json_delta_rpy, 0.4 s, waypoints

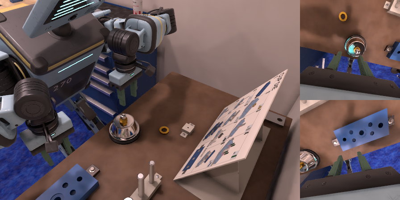R 428 -290 132, 0 0 -100, -16 -99 0, 44. L 445 -7 157, 0 -1 -100, 1 -100 1, 50. Base. Camera 836 -423 638, -44 61 -66, 81 58 0

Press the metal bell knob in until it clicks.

{"right": {"position": {"x": 0.0, "y": 0.1, "z": 0.1}}, "left": {"position": {"x": 11.2, "y": 117.4, "z": 2.8}, "rotation": {"roll": 0.6, "pitch": 0.1, "yaw": -0.5}}}
